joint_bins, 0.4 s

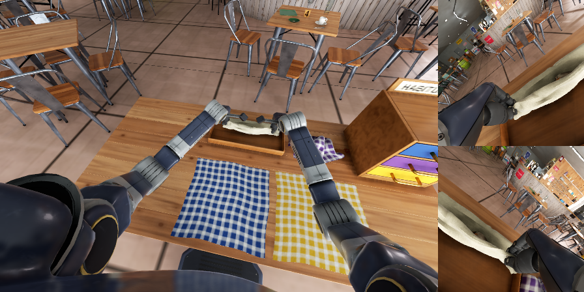R joints 16 41 -41 68 8 -60 26, 662 -137 69, 12 0 -99, 99 0 12, 0, tips 16 41 125, 22 52 126, 4 49 126, -13 46 122, -28 49 110. L joints 12 44 -47 65 8 -60 34, 663 97 68, 11 0 -99, -99 1 -11, 0, tips 18 -49 124, 26 -59 128, 6 -43 123, -12 -47 122, -27 -49 110. Torso joints 590. Base. Head 12 54. Camera 106 14 661, 57 12 -81, 20 -98 0

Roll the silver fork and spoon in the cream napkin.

133 123 126 144 126 120 129 1 128 128 128 128 128 128 128 128 128 128 128 128 128 128 128 134 122 127 146 123 120 128 0 128 128 128 128 128 128 128 128 128 128 128 128 128 128 128 128 128 128 128 128 128
